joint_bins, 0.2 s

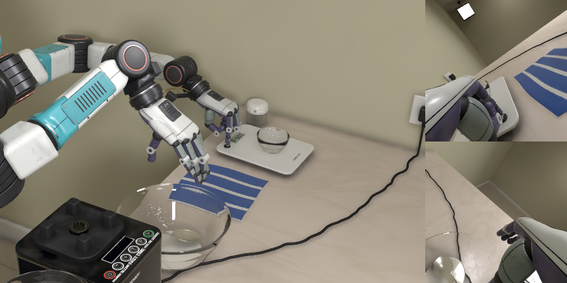R joints 110 12 -75 87 -112 98 -110, 568 63 248, 0 0 -100, 100 0 0, 93, tips 15 -10 122, 21 103 119, 4 105 123, -13 105 119, -28 101 98. L joints -46 71 53 106 85 -38 -1, 467 524 36, 32 -10 -94, -95 -1 -32, 0, tips 22 -45 80, 18 -50 119, 6 -36 86, -9 -32 78, -20 -32 71. Torso joints 343. Camera 1100 -948 978, -36 78 -51, 90 44 5

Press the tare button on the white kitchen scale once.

128 128 128 128 128 128 128 255 128 128 128 128 128 128 128 128 128 128 128 128 128 128 128 134 130 144 130 130 106 133 0 128 128 128 128 130 127 128 128 128 128 128 128 128 128 128 128
